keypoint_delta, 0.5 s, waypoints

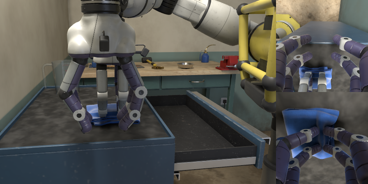R -81 246 754, -1 100 0, 16 0 -99, 9, tips 29 -19 232, 29 16 231, -29 15 231, -29 -14 231. L -79 205 568, 0 100 0, -99 0 -16, 60, tips 29 43 235, 29 -43 235, -29 -43 234, -29 43 235. Camera 1242, 0 24 97, 100 0 0

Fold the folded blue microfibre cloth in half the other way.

R499502500504499491501499509t500514496i500480492m500482493r500518493 L500500500504500500496500499i500500500m500500501r500500500
